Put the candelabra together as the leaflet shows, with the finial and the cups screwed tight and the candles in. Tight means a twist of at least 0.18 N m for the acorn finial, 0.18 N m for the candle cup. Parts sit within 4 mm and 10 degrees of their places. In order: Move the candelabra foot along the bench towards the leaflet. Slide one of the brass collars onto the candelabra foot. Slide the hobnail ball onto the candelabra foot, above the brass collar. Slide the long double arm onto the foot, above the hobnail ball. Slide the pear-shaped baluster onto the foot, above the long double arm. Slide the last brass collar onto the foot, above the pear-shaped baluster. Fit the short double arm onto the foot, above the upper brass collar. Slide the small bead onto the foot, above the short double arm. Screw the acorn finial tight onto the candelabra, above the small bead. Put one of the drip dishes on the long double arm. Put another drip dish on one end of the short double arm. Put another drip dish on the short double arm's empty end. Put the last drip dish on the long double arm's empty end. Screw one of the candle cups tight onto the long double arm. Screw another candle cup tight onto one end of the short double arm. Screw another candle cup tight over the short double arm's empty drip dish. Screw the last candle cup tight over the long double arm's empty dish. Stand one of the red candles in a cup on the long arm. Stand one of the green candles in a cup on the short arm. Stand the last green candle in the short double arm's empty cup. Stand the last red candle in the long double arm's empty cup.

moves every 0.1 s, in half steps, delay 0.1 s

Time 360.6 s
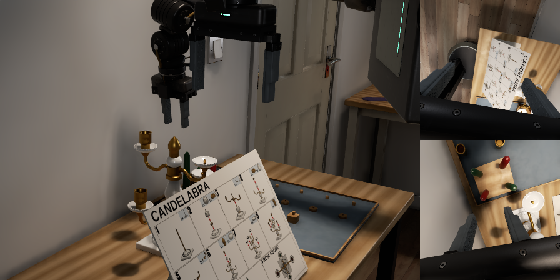C517 R480613636507599514587501450046e522512649 L507551469500600500417500555110e538468417

R525576610522392497500e553570576 Le502504499
R519580605521392503500e564572582 Le499502498
R516590600519394507500e577568583
R515596588517398511500e586566580
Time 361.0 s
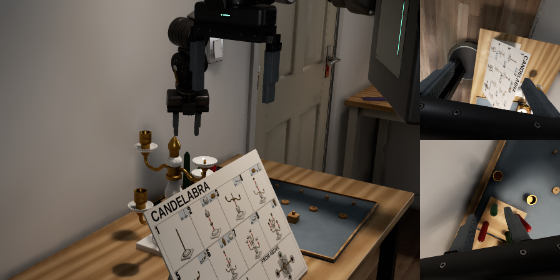C517 R485627659494596528597500523046e531524663 L507551469500600500417500555110e538468417

R515604577515406512500e590570570
R512606562512420514500e579576551
R508598545508440512500e563576530
R503574527506466508500e538560511
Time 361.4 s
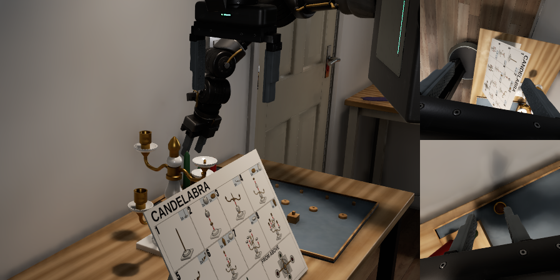C517 R488647674470592526564500576046e547538676 L507551469500600500417500555110e538468417

R498546511502484506500
R496520501
hold
hold
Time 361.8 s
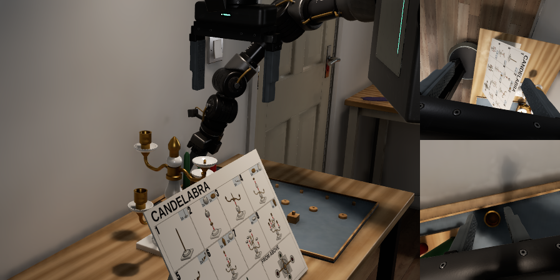C517 R488658678463590522551500586046e551546677 L507551469500600500417500555110e538468417

hold
R503518501
R503536501
R503544498
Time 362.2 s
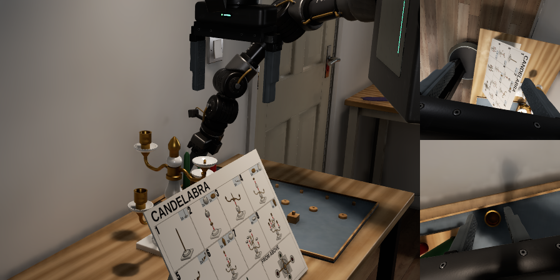C517 R488659678462590522551500586046e552547677 L507551469500600500417500555110e538468417

R501538497
R502532499
R501524502
R503514501
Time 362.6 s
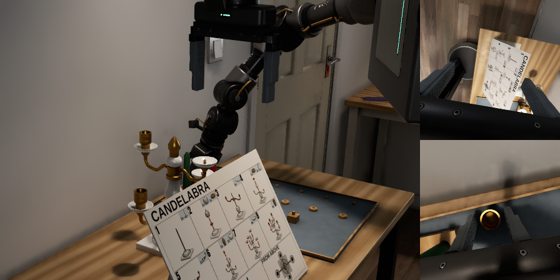C517 R489667678462590522551500586046e550553674 L507551469500600500417500555110e538468417

R501506502
hold
hold
hold
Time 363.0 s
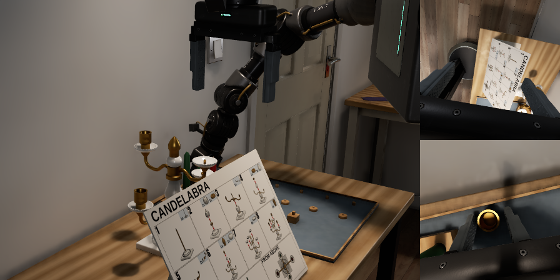C517 R489669678462590522551500586046e550554673 L507551469500600500417500555110e538468417

R502500499500500500472
hold
R500500500
hold
hold
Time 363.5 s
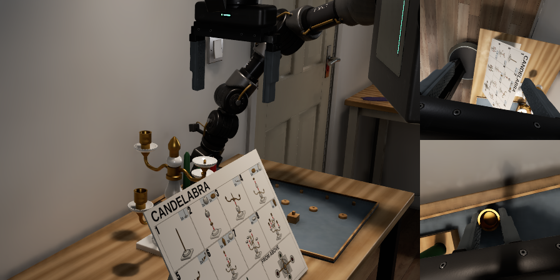C517 R489669678462590522551500586029e550554673 L507551469500600500417500555110e538468417

hold
R500488500
R500470500
R501454502
R501450502
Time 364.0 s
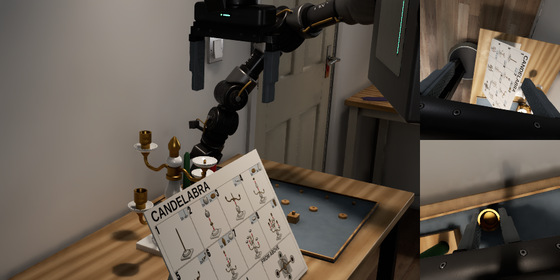C517 R489666678462590522551500586029e551553674 L507551469500600500417501555110e538468417

R501460502
hold
R499494498
hold
